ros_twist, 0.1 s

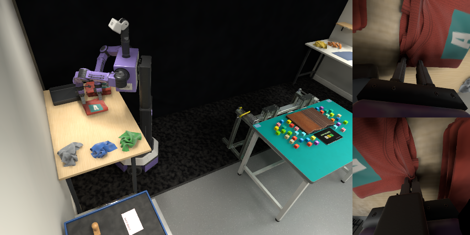R 327 -55 820, -5 15 -99, 36 -92 -16, 8. L 464 19 824, -16 33 -93, -42 83 36, 29. Base. Camera -214 1806 2219, -9 -75 -65, -100 4 8

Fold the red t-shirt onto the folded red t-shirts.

right_twist: {linear: {x: 0.000, y: 0.000, z: 0.000}, angular: {x: 0.00, y: 0.00, z: 0.00}}
right_gripper: {position: 0.005}
left_twist: {linear: {x: 0.000, y: 0.000, z: 0.000}, angular: {x: 0.00, y: 0.00, z: 0.00}}
left_gripper: {position: 0.030}
cmd_vel: {linear: {x: 0.000, y: 0.000}, angular: {z: 0.00}}
